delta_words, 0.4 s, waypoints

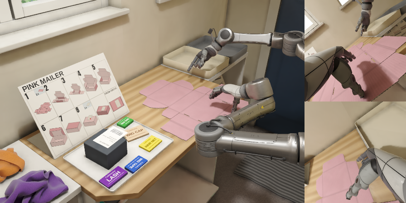R 229 694 1490, -55 50 -67, -36 58 73, 74, tips 9 -10 133, 16 112 134, 6 47 80, -11 43 71. L 338 749 1203, -21 95 24, 64 32 -70, 104, tips 9 10 133, 25 -112 135, 6 -112 136, -11 -114 132. Base. Camera 1591, 0 52 85, 100 0 0

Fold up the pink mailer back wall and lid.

Rt500500500i500500500m500500500r500500500 L down 9 away 1t500500500i500500500m500500500r500500500 B500500500
